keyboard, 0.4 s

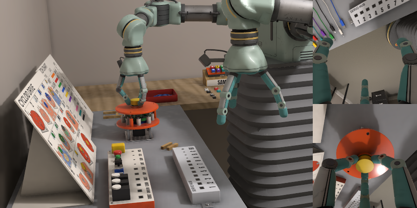R -88 372 1608, 0 100 0, 100 0 6, 32, tips 0 -24 145, 20 12 145, -22 12 145. L 184 286 1078, 0 100 0, -21 0 98, 142, tips 0 82 147, 71 -41 147, -71 -41 147. Base. Camera 494, -1 23 97, 100 6 0

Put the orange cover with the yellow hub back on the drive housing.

R> d1 w2 q1 x15
